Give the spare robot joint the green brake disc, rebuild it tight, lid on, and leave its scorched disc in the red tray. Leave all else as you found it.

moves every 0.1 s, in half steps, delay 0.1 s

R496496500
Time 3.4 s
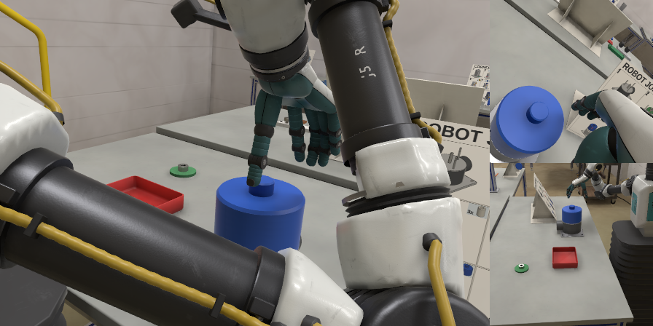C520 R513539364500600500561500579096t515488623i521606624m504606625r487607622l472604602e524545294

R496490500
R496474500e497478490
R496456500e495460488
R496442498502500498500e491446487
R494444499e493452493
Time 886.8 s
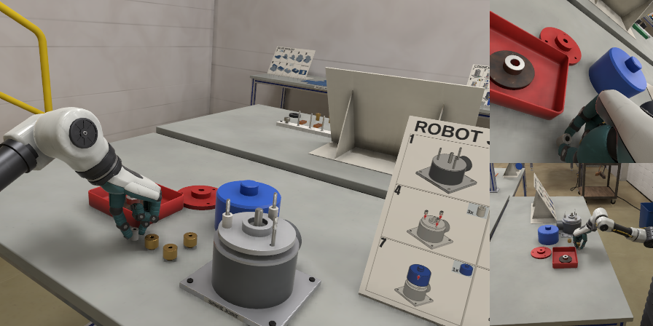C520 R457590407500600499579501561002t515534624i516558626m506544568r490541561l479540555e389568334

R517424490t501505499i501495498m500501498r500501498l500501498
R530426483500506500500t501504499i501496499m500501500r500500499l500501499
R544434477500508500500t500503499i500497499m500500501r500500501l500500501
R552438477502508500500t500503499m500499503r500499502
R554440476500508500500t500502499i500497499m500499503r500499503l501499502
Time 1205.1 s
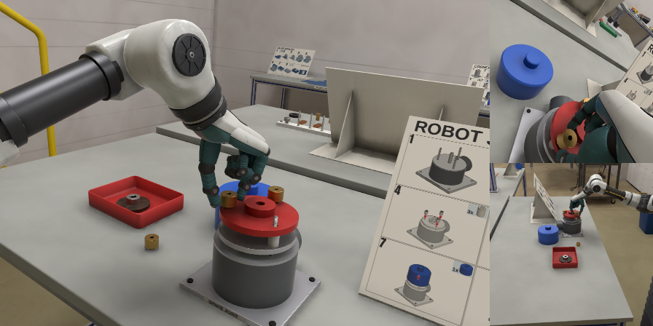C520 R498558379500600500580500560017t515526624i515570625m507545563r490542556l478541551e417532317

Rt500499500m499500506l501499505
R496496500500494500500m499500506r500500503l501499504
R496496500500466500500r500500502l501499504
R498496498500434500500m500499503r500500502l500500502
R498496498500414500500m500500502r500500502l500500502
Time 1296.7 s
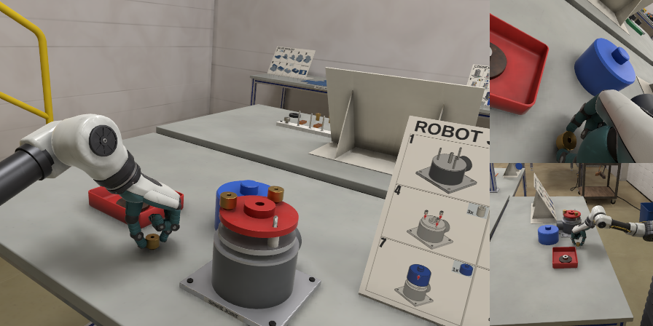C520 R466591402500600500580500560013t515527624i515565625m506544574r490540566l479539560e395563328

Rt500504499i500496499m500500499r500500499l500500499
Rt501508498i501492498m500500497r500500497l500500497
Rt501511498i501489497l501500497
Rm500500497r500500497
Rm500500497r500500497l501501497
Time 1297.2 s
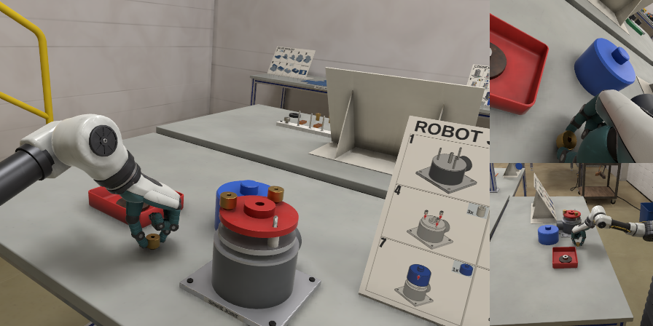C520 R466591402500600500580500560009t515529624i515563625m506544572r490540563l479539557e395563328

Rt501510497m500500497
Rm500500497r500500497
Rm500500497r500500497l500500498
hold
Rt500510498m500500497r500501497l500500498
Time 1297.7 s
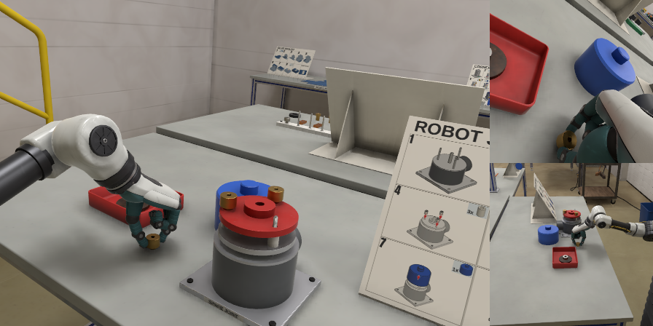C520 R466591402500600500580500560009t515529624i515563625m506544567r490540559l479540554e395563328

hold
Rm500500497l500501499
hold
Ri502490497m500501498r499501499l500501499
hold
R498494500
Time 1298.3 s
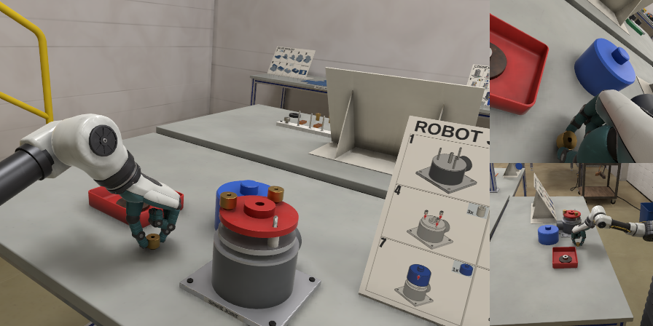C520 R466591402500600500580500560009t515529624i515563625m507544563r490541557l479541552e395563328

R498476500
R498454502
R500430500
R506418497
R519414490500494500500
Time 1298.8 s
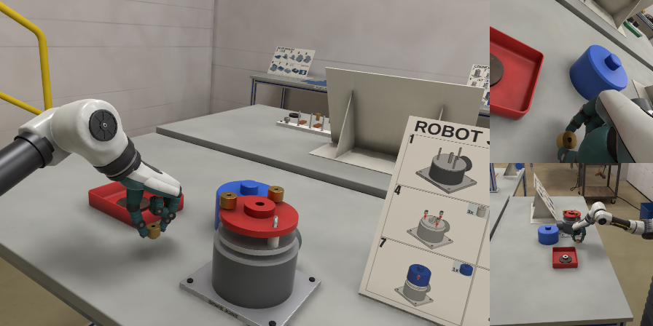C520 R466584402500600500580500559010t514529624i516563625m507545562r490542556l478541551e398561328

R533416485500490502500
R540420480500488500500
R542424480500488500500
R544428479500486500500t502510497i501490497r500501499l500501500
R548430481500486500500
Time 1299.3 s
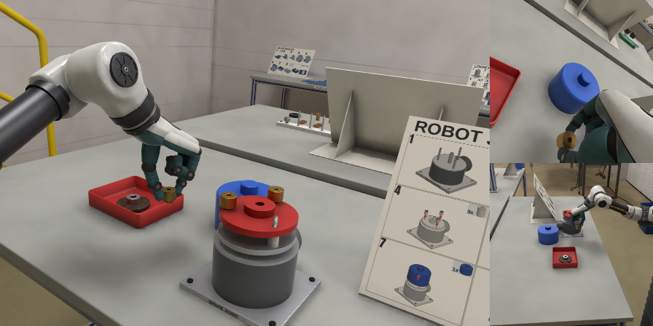C520 R474565398500600500576500565010t514529624i516563625m507545562r490542556l478541551e410546323

R556434474500486500500
R561440466500488500500
R564456453500488500500
R567472445500490498500
R566484441500490498500
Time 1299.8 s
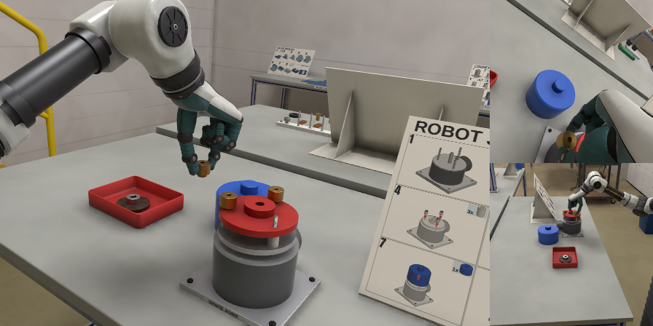C520 R489550391499600500568501574010t515529624i515563625m507545562r490543556l478542551e418534324

R566486441500490498500
R565486445500490500500
R561486448500490500500
R555486452500490498500
R548490457500490498500
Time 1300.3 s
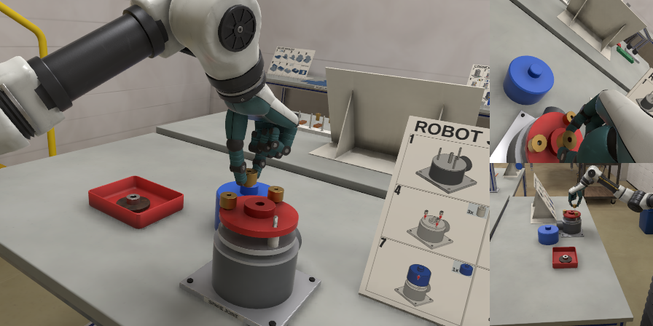C520 R506548376499600500561501579010t515529624i515563625m507545562r490543556l478542551e423527331

R535500466
R518508476498496498500
R505508485498498498500
hold
hold
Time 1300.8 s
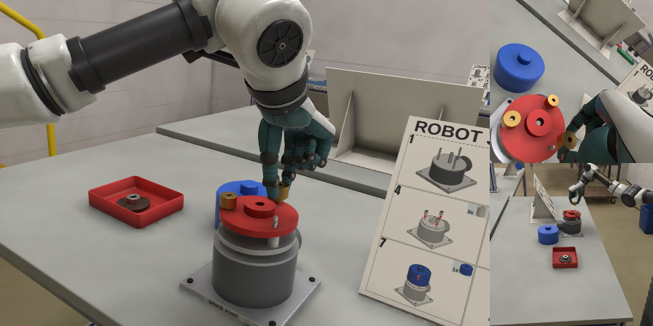C520 R515549369499600500556501583010t515529624i515563625m507545562r490543556l478542551e426518340

hold
hold
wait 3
R494498499
R494502499
R492506499
